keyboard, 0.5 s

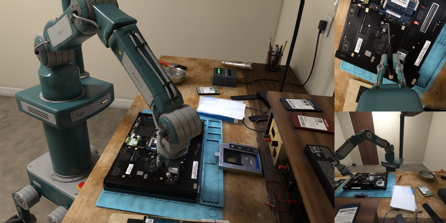R 4 472 557, -15 88 46, 96 2 28, 11. Camera 540, 1 49 87, 100 -3 0

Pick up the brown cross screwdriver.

> a33 r19 s68 k14 e13 l1 x11
